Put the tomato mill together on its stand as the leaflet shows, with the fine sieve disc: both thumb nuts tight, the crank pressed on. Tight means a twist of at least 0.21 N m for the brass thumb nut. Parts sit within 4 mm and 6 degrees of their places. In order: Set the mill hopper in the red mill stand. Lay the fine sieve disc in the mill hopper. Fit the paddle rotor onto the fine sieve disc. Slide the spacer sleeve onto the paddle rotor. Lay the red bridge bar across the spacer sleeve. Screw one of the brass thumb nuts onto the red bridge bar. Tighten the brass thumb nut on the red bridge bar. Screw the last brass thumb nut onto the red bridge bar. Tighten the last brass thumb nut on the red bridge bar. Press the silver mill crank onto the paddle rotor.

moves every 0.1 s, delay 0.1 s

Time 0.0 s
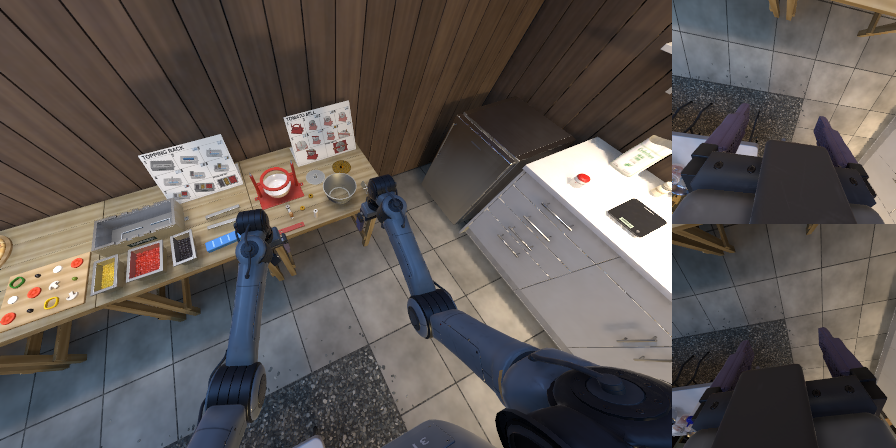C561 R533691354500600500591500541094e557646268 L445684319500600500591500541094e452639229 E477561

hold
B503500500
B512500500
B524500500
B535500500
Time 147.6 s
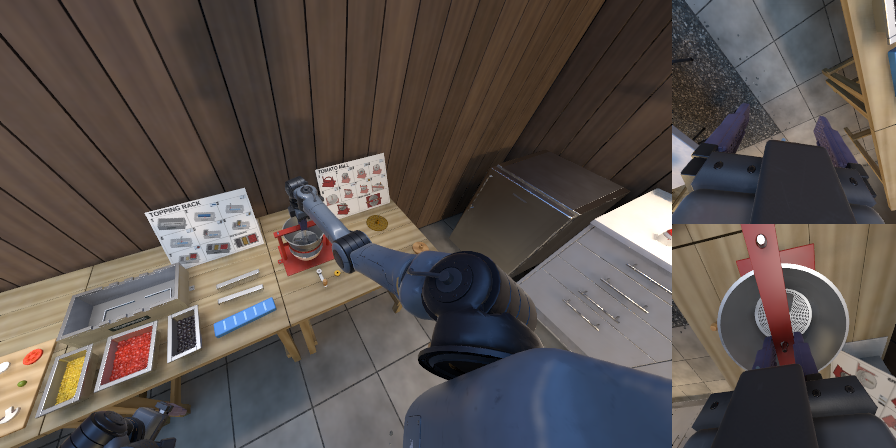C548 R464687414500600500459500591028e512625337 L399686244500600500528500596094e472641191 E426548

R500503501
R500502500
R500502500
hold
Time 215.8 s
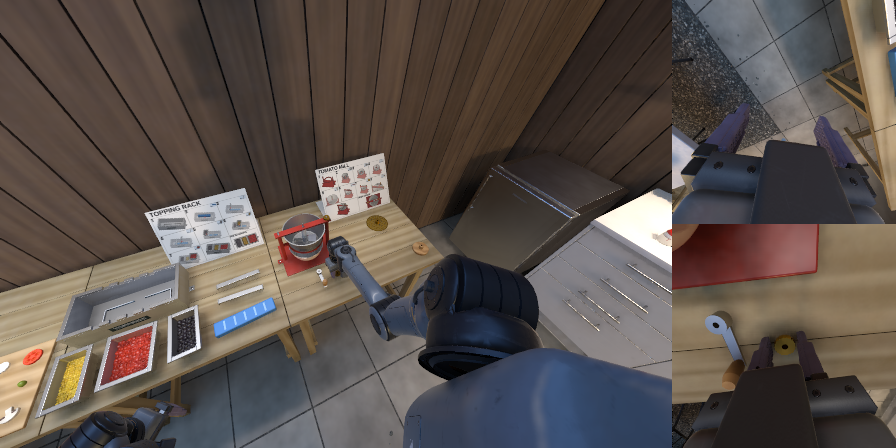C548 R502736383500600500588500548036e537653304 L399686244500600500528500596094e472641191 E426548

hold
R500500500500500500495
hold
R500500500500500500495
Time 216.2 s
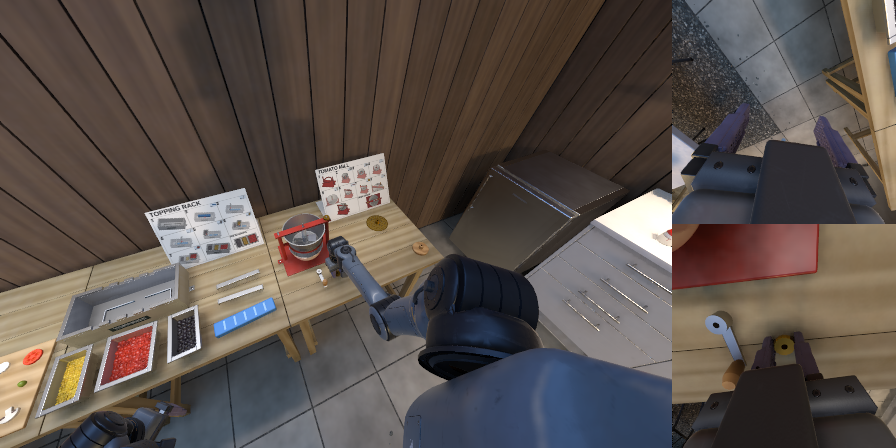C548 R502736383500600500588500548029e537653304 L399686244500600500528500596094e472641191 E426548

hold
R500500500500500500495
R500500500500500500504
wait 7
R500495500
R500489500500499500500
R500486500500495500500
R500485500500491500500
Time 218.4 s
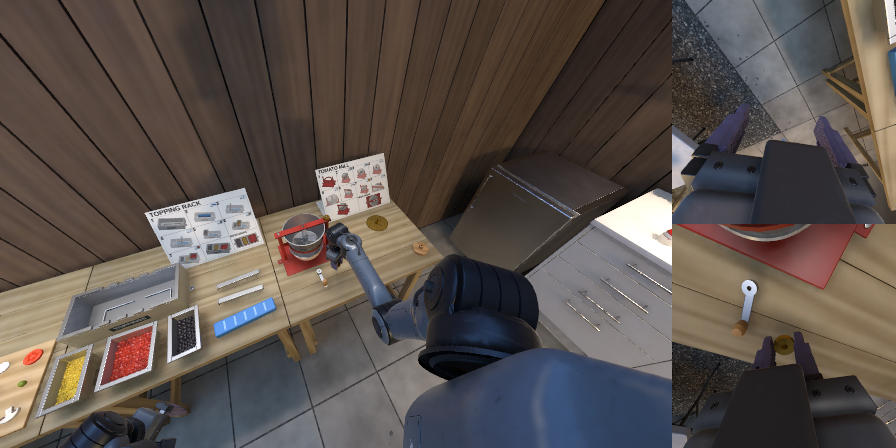C548 R502715383500600500550500586029e538654302 L399686244500600500528500596094e472641191 E426548

R498480504500483500500
R498480504500483500500
R498481504500483499500
R498481505500483499500
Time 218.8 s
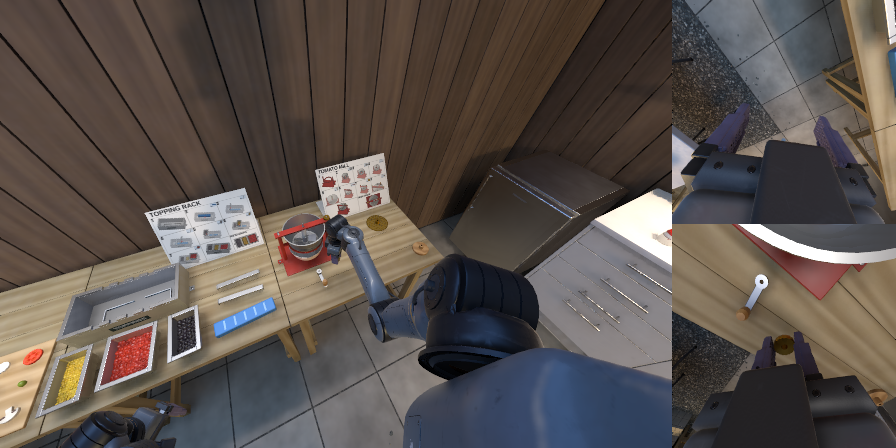C548 R501707385500600500529500596029e536654302 L399686244500600500528500596094e472641191 E426548

R498481506500483500500
R497482507499483500500
R496482508499483500500
R496482509500483500500
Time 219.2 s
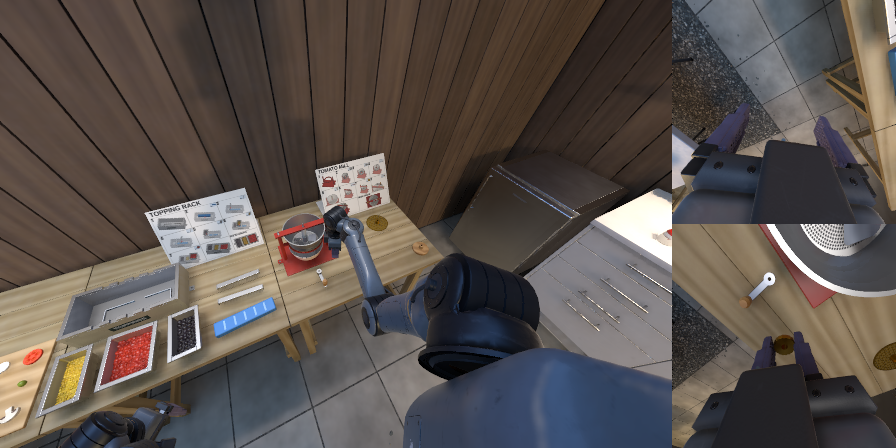C548 R500699388500600500502500600029e532652305 L399686244500600500528500596094e472641191 E426548

R497482509500484500500
R497482509500484500500
R495482509500483500500
R495483508500483500500
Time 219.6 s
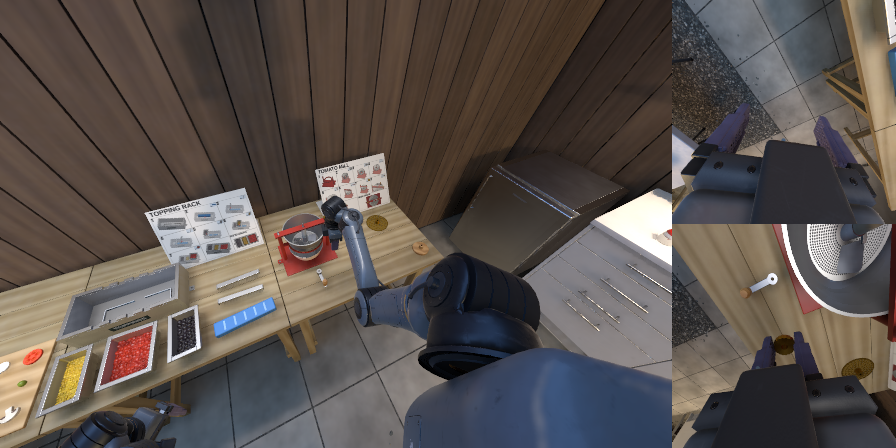C548 R498690392500600500476500597029e526649310 L399686244500600500528500596094e472641191 E426548

R496483509500483500500
R496483509500483500500
R496482509500483500500
R496482508500483500500
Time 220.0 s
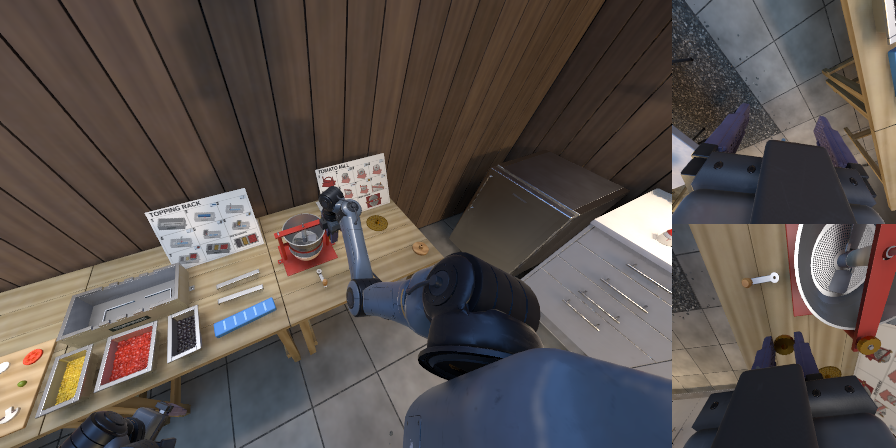C548 R496683395500600500451500587029e521646314 L399686244500600500528500596094e472641191 E426548

R497484508500485500500
R498488507500488500500
R498492505500491500500
R498494503500494500500
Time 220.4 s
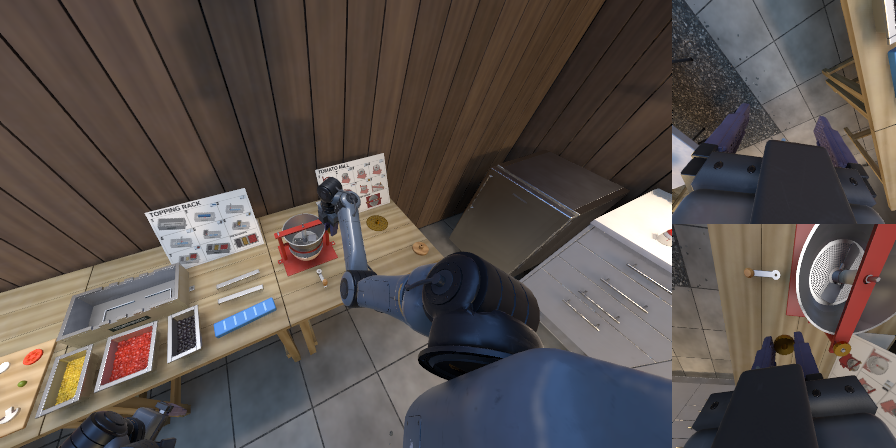C548 R495677399500600500434500575029e517642319 L399686244500600500528500596094e472641191 E426548

hold
R500499501500499500500
hold
hold
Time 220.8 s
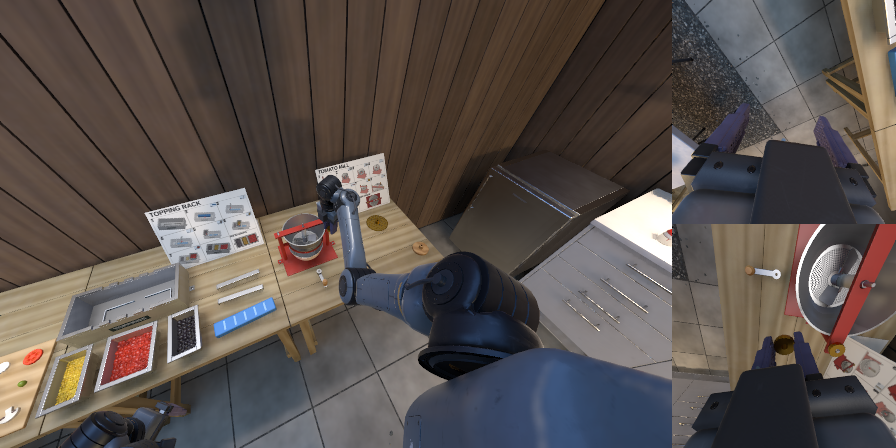C548 R495675399500600500431500572029e516641320 L399686244500600500528500596094e472641191 E426548

B500500501
B500500511
B500500528
B500500543
B500500551
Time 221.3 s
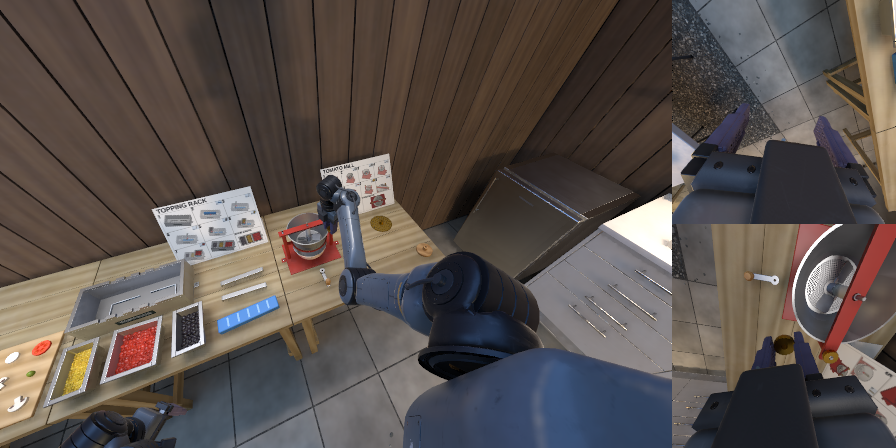C548 R491677398500600500430500571029e513642319 L397687241500600500526500596094e471642189 E426548

B500500549
B500500537
B500500519
hold
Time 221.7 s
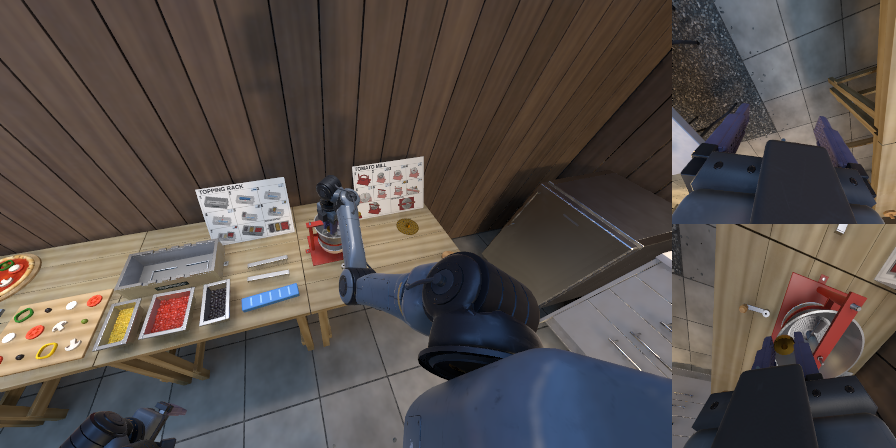C548 R492677399500600500430500572029e514642320 L396687243500600500527500596094e470642191 E426548

hold
hold
hold
R498499502500496500500
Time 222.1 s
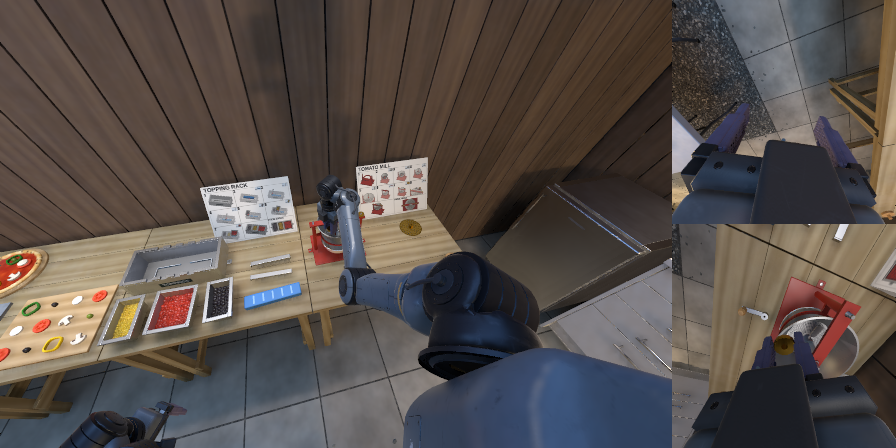C548 R495678402500600500431500572029e517644322 L399689246500600500528500596094e472644193 E426548

R497499504500492500500
R494498506500488500500
R492497507500485500500
R492497508500483500500
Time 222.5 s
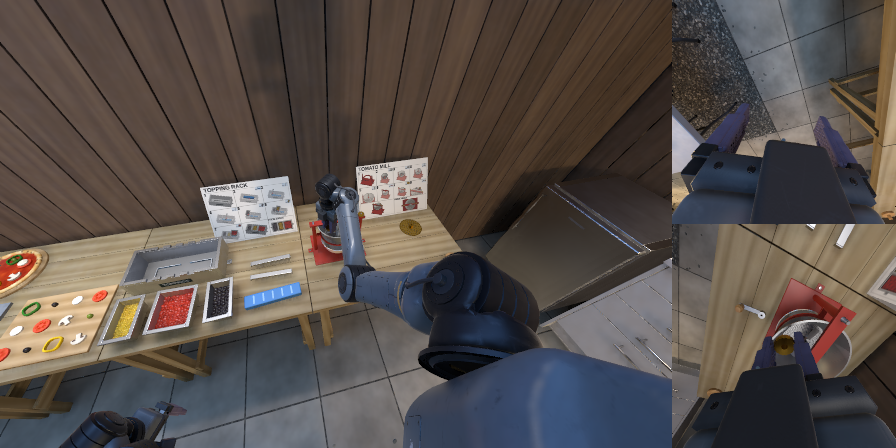C548 R493678403500600500423500564029e516642324 L399689246500600500527500596094e472644193 E426548

R493498508500483500500
R492498507500483500500
R492498507500483500500
R492498507500483501500
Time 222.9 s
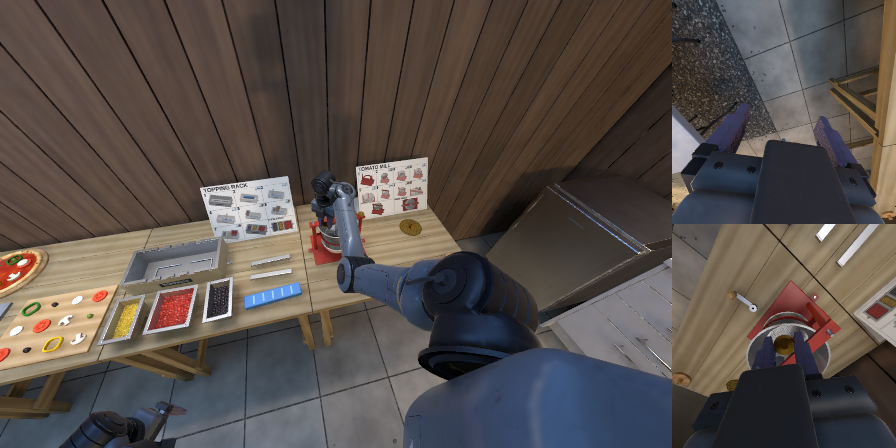C548 R490677407500600500409500541029e515639329 L399689246500600500527500596094e472644193 E426548

R492498508501483501500
R492499508501483500500
R492499508500483500500
R492499508500483500500
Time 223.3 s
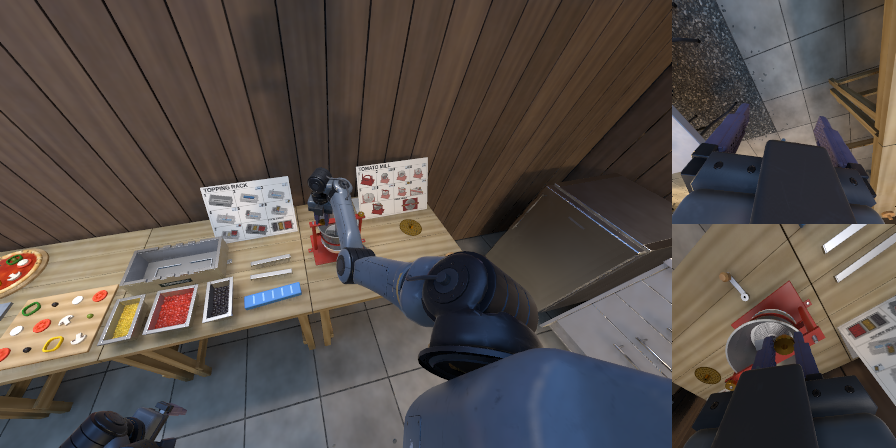C548 R486677410500600500401500516029e515635334 L399689246500600500527500596094e472644193 E426548

R492499508500483500500
R492499507500483500500
R491498507500483501500
R492499508500483501500
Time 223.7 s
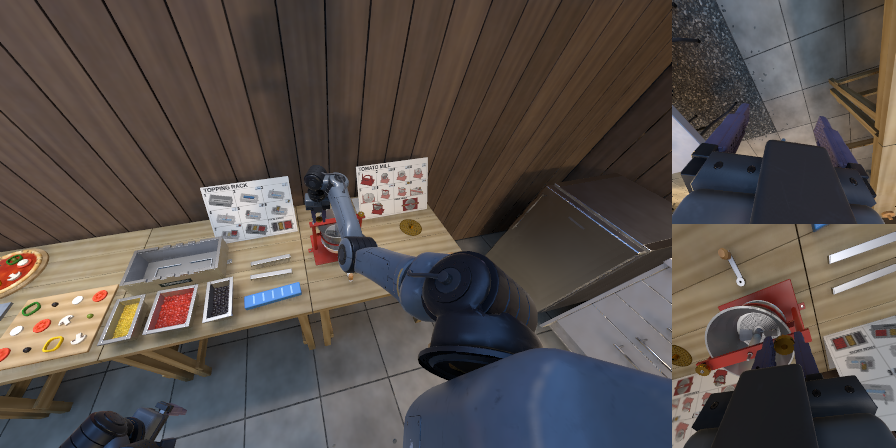C548 R483676414500600500401500489029e516630340 L399689246500600500527500596094e472644193 E426548

R492500508500483500500
R492500508500483500500
R491500507500483500500
R491500507500484501500
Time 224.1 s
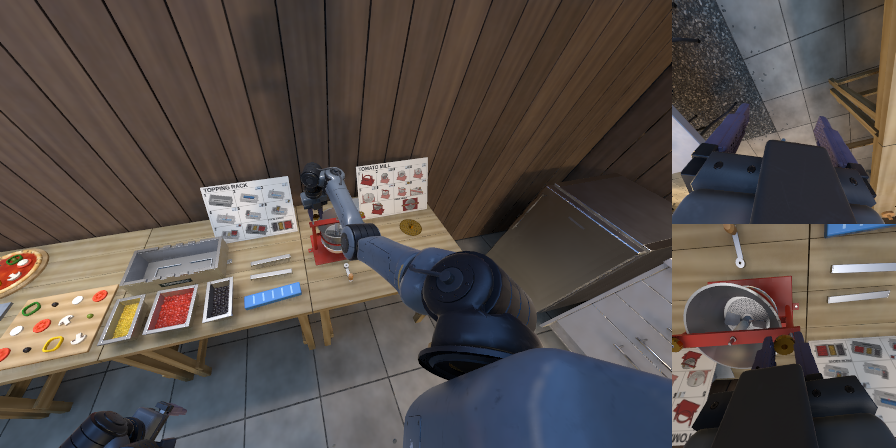C548 R479676417500600500407500463029e518624346 L399689246500600500527500596094e472644193 E426548

R492500507500484501500
R494500506500487500500
R496500505501491500500
R498500502501495500500
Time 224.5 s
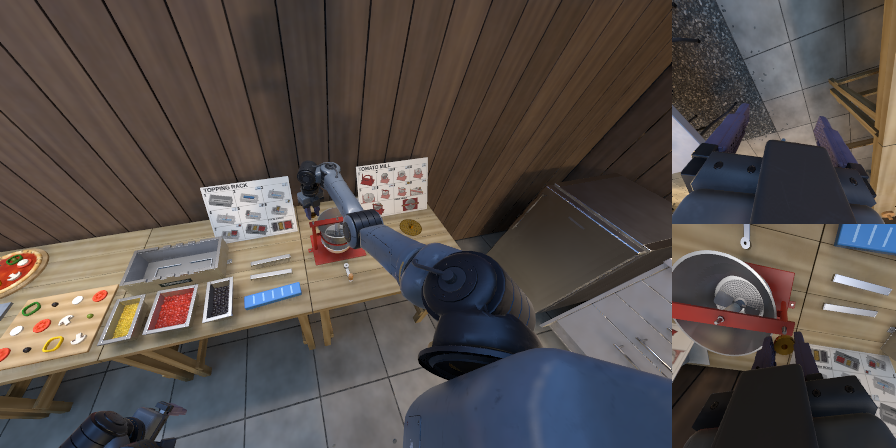C548 R476676420500600500418500442029e519617352 L399689246500600500527500596094e472644193 E426548

R500500500500498500500
R500500500
hold
hold
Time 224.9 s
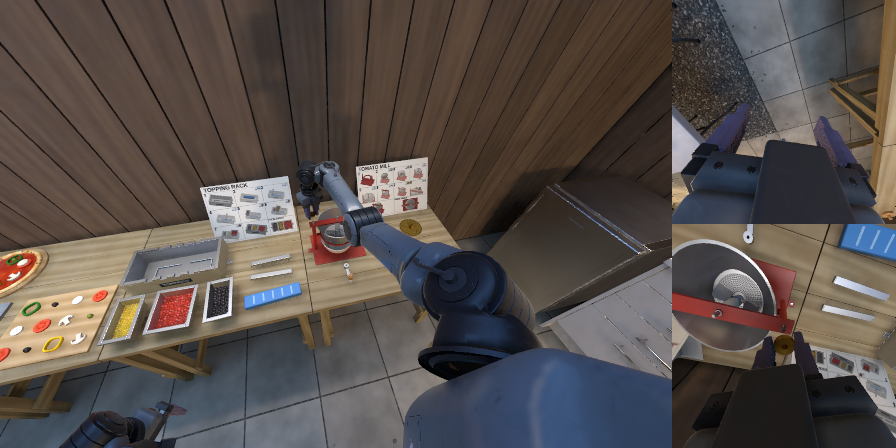C548 R475676420500600500421500438029e519616352 L399689246500600500527500596094e472644193 E426548

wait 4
R500502500
R500505500
R501508500
R501510501
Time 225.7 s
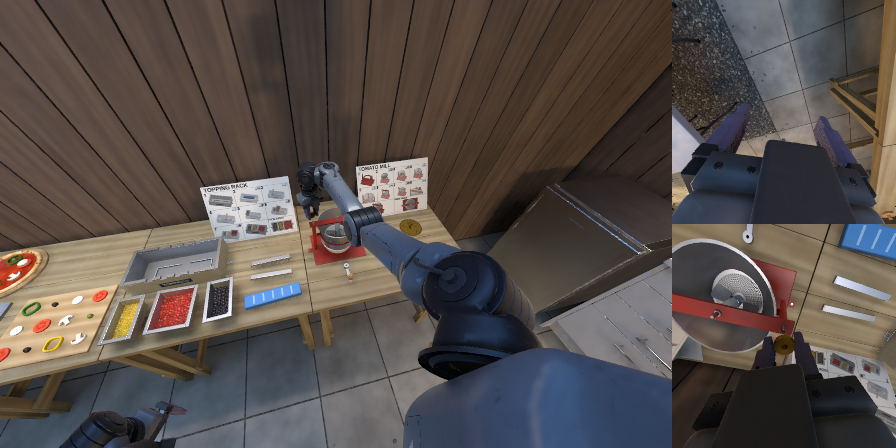C548 R475678420500600500421500438029e520616352 L399689246500600500527500596094e472644193 E426548

R501511501
R500511500
R500509499
R500507500
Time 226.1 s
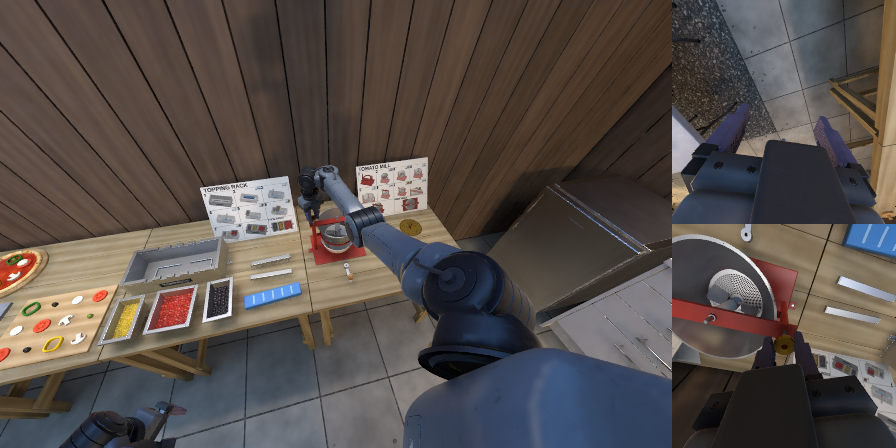C548 R475683420500600500421500438029e521617352 L399689246500600500527500596094e472644193 E426548

R499505500
R499504500
R500504500
R500504500
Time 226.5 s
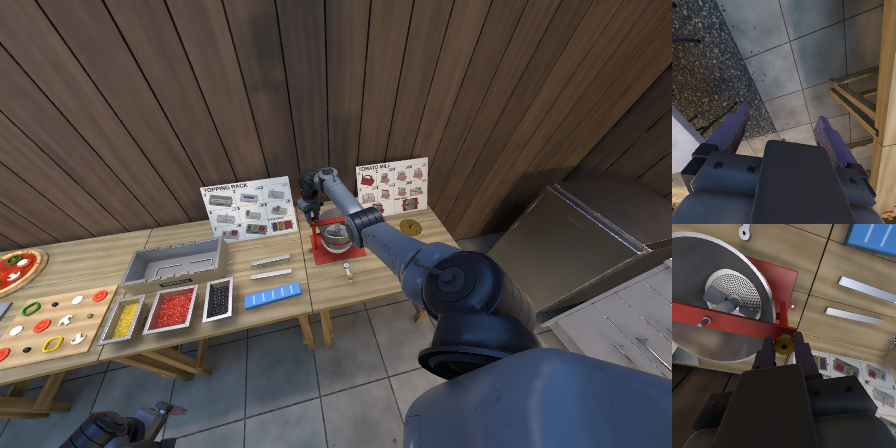C548 R475685421500600500421500438029e521617352 L399689246500600500527500596094e472644193 E426548

hold
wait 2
R500501500
R500503500
R500504500
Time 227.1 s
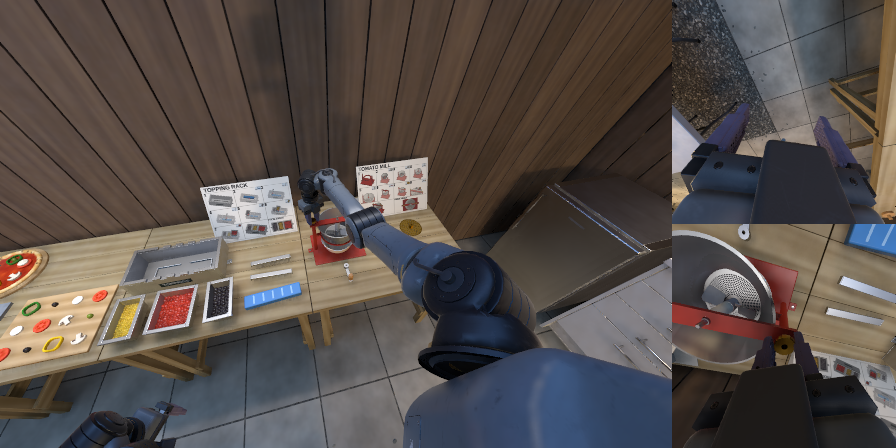C548 R475686421500600500421500438029e521617352 L399689246500600500527500596094e472644193 E426548

R500504500
R500503500
R500502500
hold
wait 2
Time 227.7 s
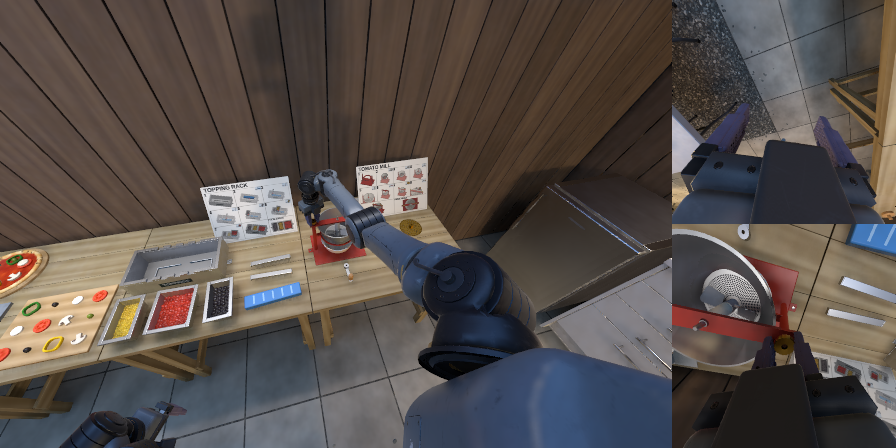C548 R475687421500600500421500438029e521617352 L399689246500600500527500596094e472644193 E426548

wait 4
R500502500500511500500
R500502500500524500500
R500502500500537500500
R500502500500547500500e498517487
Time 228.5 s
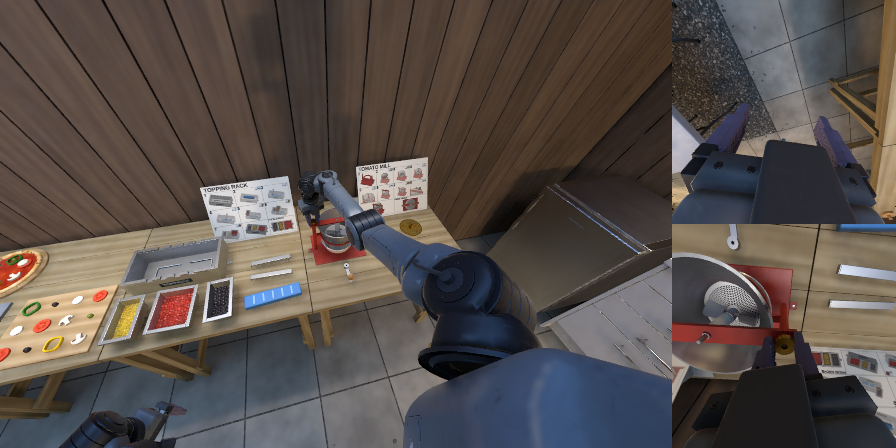C548 R475687420500600500408500460029e521619351 L399689246500600500527500596094e472644193 E426548

R500502501500551500500
R500502501500552500500
R500502501500552500500
R500502501501552500500
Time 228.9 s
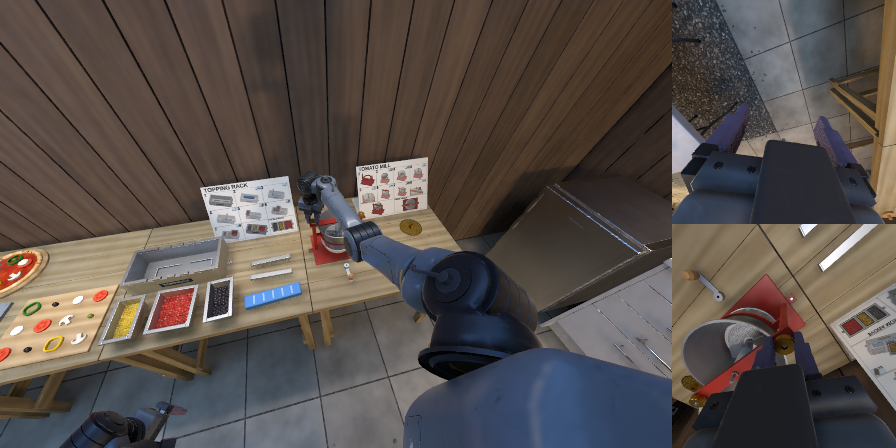C548 R475688420500600499406500535029e520625346 L399689246500600500527500596094e472644193 E426548

R501502501501552500500
R501502500500552500500
R501502500500553500500
R501502500500552500500
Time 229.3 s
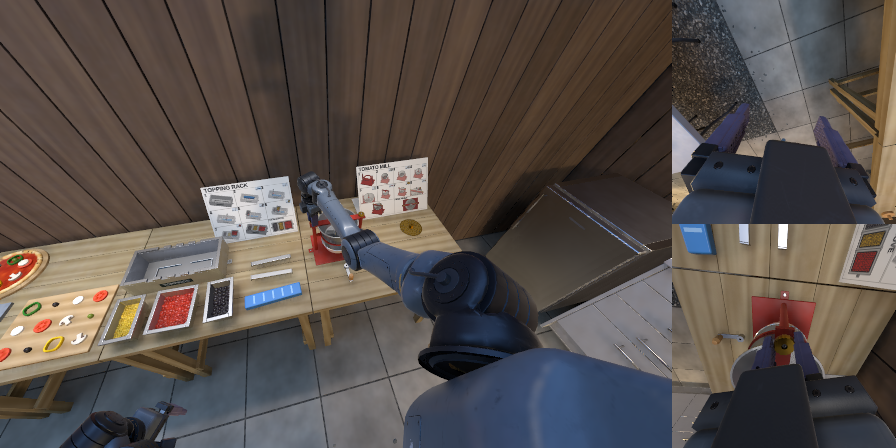C548 R475688421500600500460500591029e519629342 L399689246500600500527500596094e472644193 E426548

R501502500500552500500
R501502500500552500500
R501502500500552500500
R501502499500553500500
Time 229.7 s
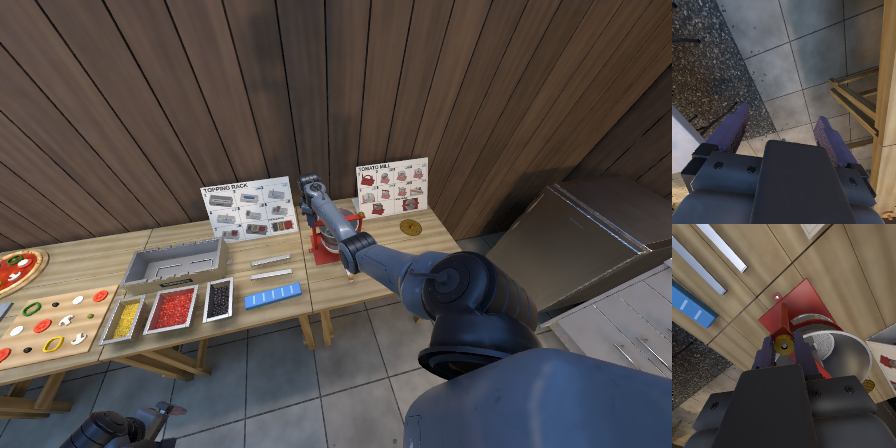C548 R475688421500600500537500593029e517630340 L399689246500600500527500596094e472644193 E426548

R501502499500553500500
R501502499500552500500
R501502499500552500500
R501502499499552500500e487487504
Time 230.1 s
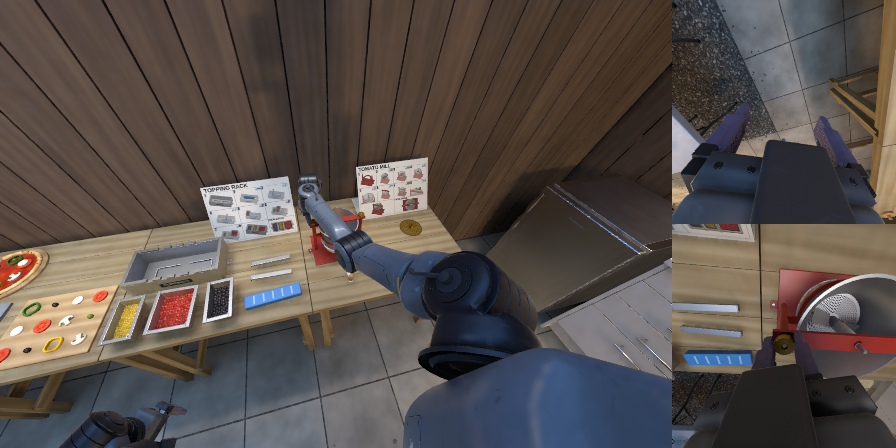C548 R475688421500600500592500538029e514628340 L399689246500600500527500596094e472644193 E426548

R501502499499552500500
R500502499500552500500
R500502499500553500500
R500502499500553500500
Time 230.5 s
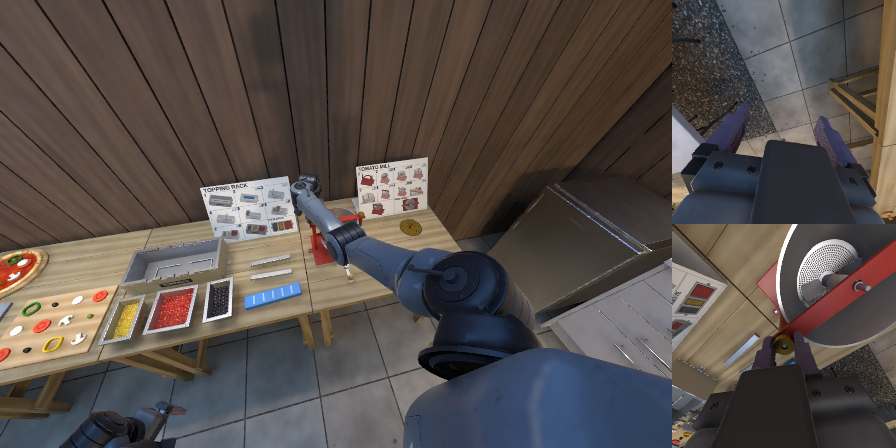C548 R475688421500600500592500461029e508622342 L399689246500600500527500596094e472644193 E426548

R500502499500552500500
R500501499500552501500
R500501499500552501500
R500501499499552500500
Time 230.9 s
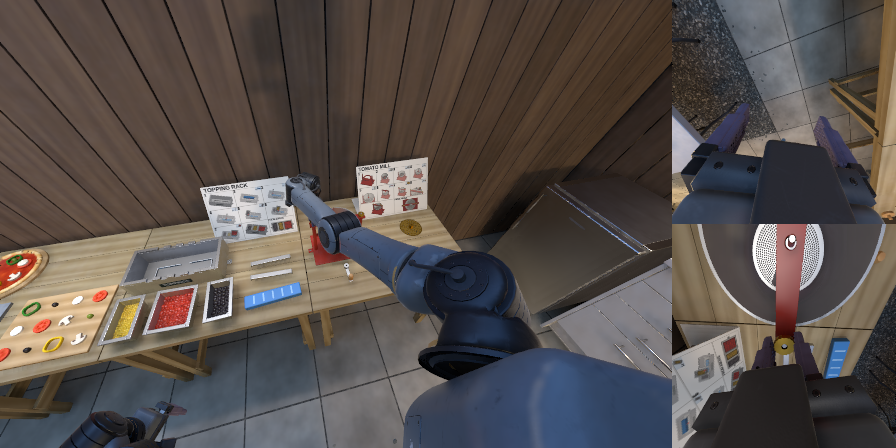C548 R475688421500600500536500407029e503614345 L399689246500600500527500596094e472644193 E426548

R500501499499552500500
R500501499500551500500
R499501500500551500500
R499501500500550500500
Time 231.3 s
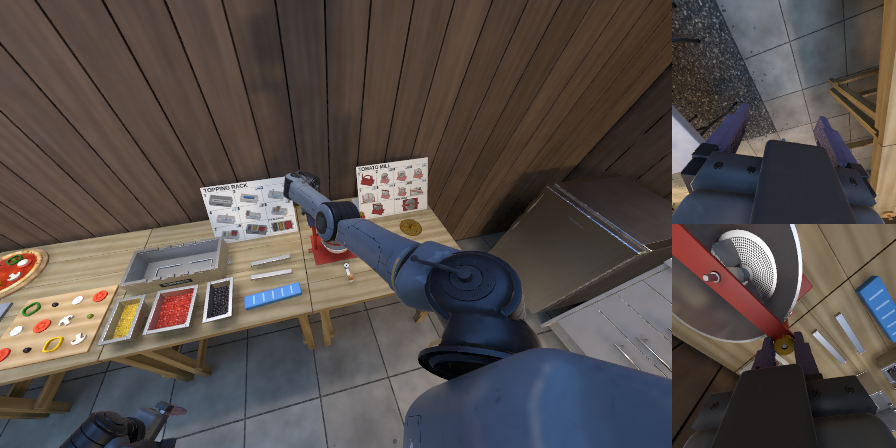C548 R475688421500600500458500409029e502606348 L399689246500600500527500596094e472644193 E426548

R500501500500540500500e500498501
R500501500500528500500e500506497
R500501500500516500500
hold
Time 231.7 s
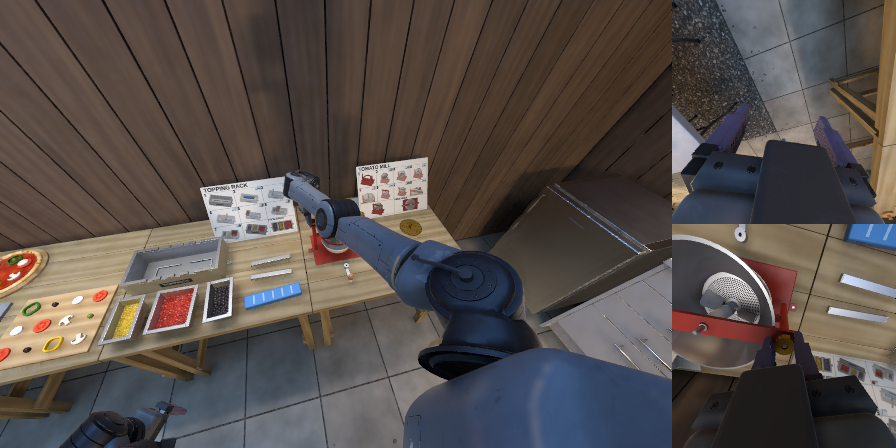C548 R475688420500600500417500444029e502605349 L399689246500600500527500596094e472644193 E426548

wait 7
R500501500500499500515
R500501500500499500509
hold
hold
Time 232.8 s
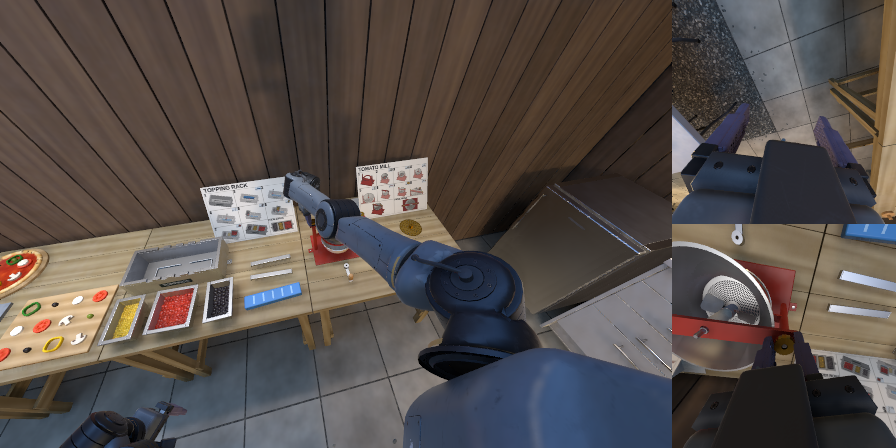C548 R475688420500600500416500446030e502605348 L399689246500600500527500596094e472644193 E426548

hold
hold
hold
hold
R500500501500489500500
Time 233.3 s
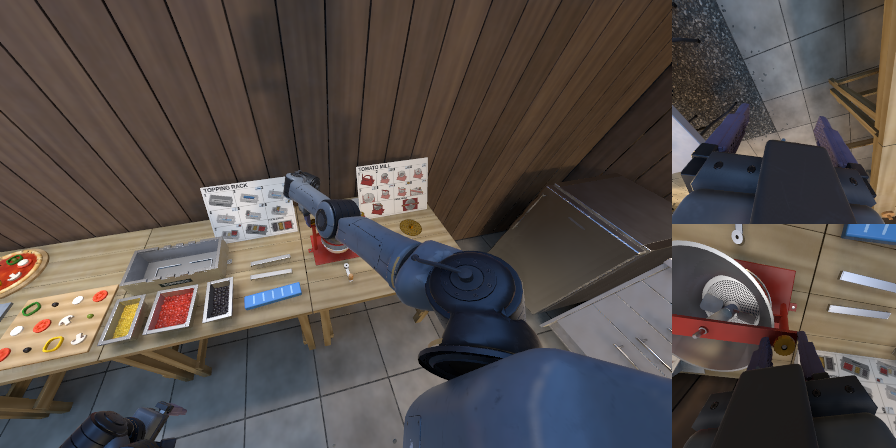C548 R475688420500600500416500445038e502605349 L399689246500600500527500596094e472644193 E426548

R500500501500477500500
R500500500500464500500
R499500499500454501500
R500501499500450501500e502518492
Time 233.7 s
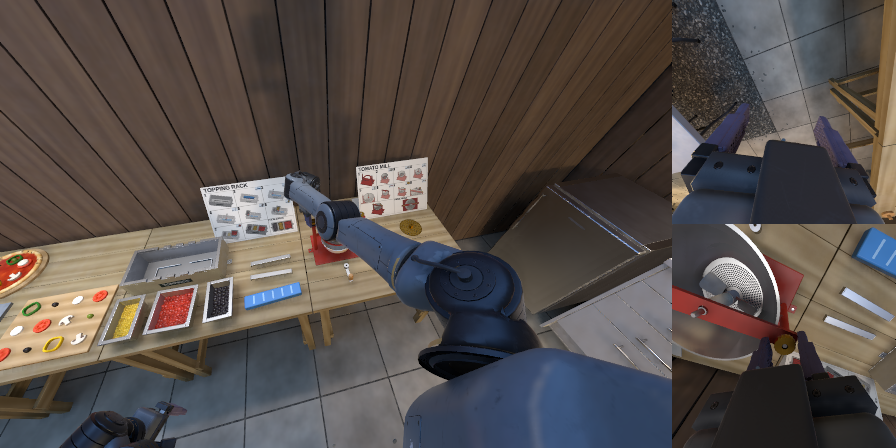C548 R475688421500600500439500421038e502607348 L399689246500600500527500596094e472644193 E426548

R500501500500449500500
R500501500500449500500
R500499501500450500500
R501500500500450500500
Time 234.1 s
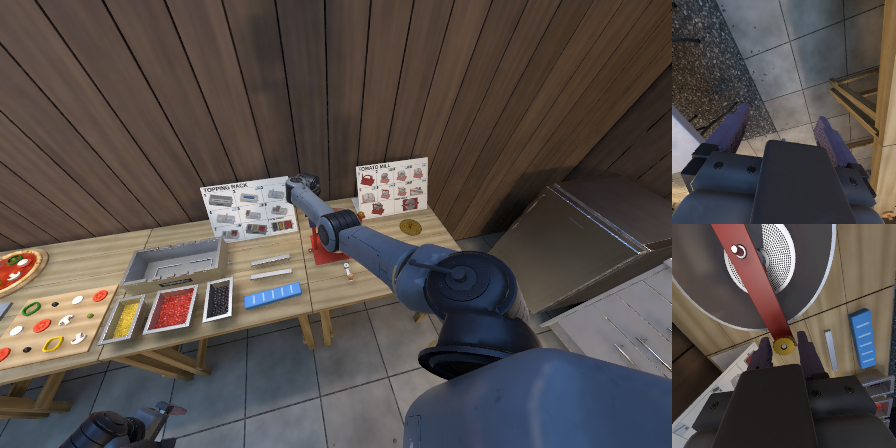C548 R475688421500600500512500401038e504614345 L399689246500600500527500596094e472644193 E426548

R500501499500449500500
R500501499500449501500
R500500500500450501500
R500500501500450500500
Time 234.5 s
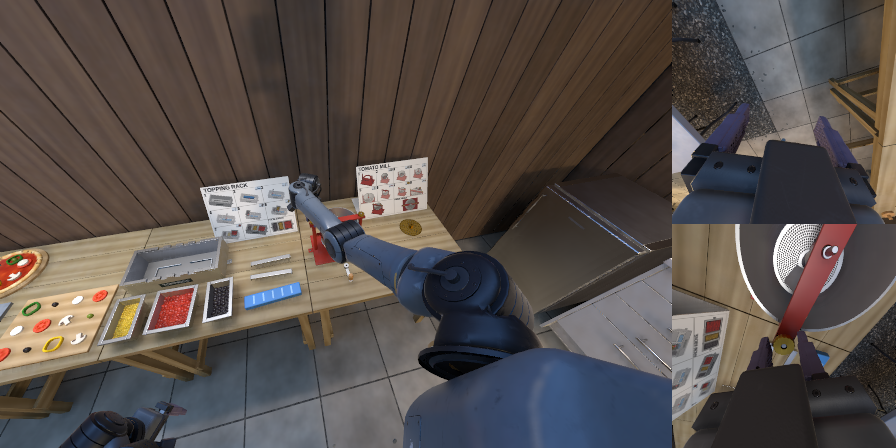C548 R475688421500600500579500439038e508622342 L399689246500600500527500596094e472644193 E426548

R500500500500450500500
R500500500500450501500
R500500500500450501500
R500500500500450500500
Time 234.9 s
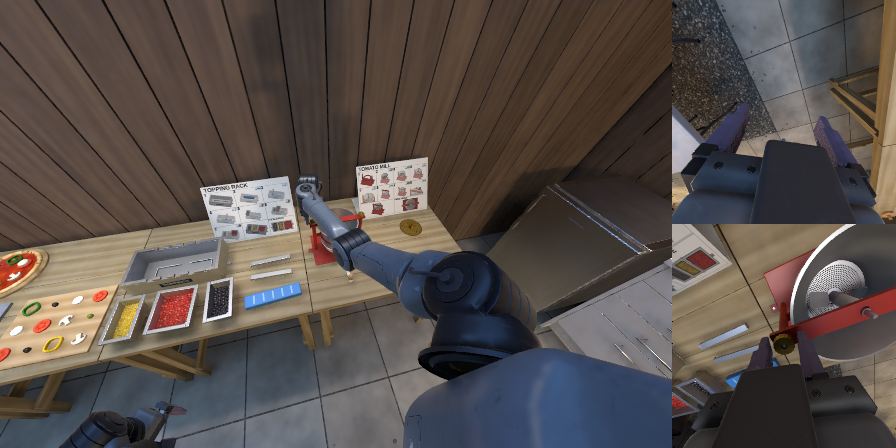C548 R475688420500600500599500513038e513628341 L399689246500600500527500596094e472644193 E426548

R500500501500450500500
R500500501500450500500
R500500500500450501500
R500500499500450501500
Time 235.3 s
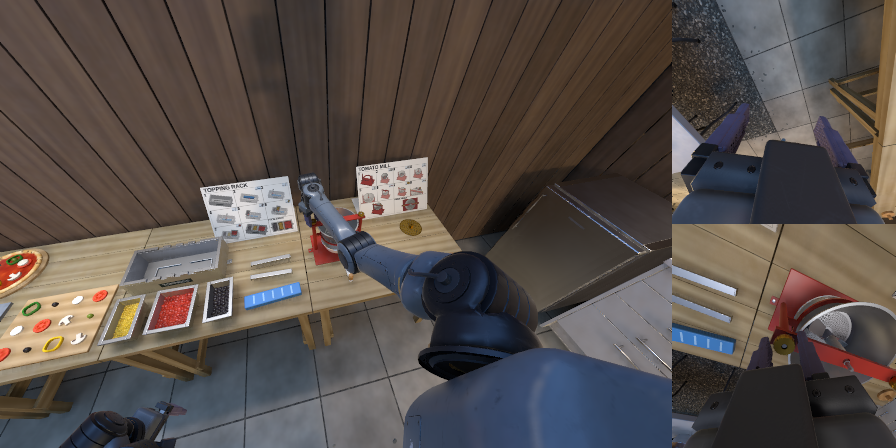C548 R475688421500600500561500579038e516630340 L399689246500600500527500596094e472644193 E426548

R500500500500450500500
R500500501500450500500
R500500501500450501500
R500500500500450500500
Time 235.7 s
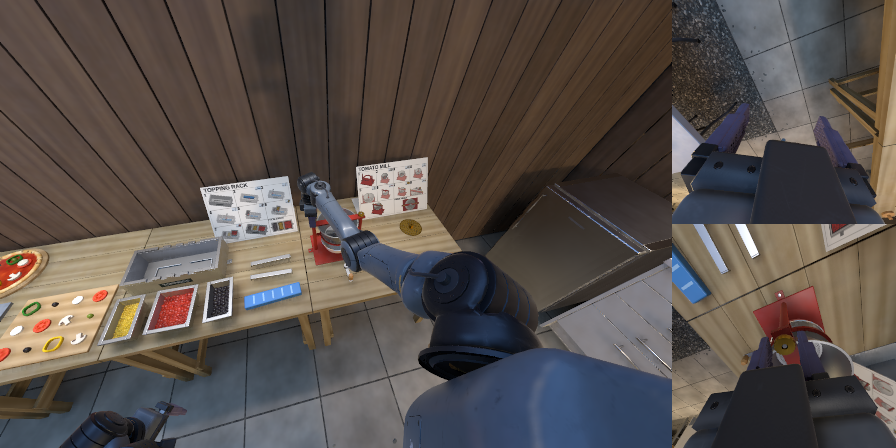C548 R475688421500600500488500599038e518629342 L399689246500600500527500596094e472644193 E426548

R500500499500449500500
R500500500500450500500
R500500500500450500500
R500500500499450500500
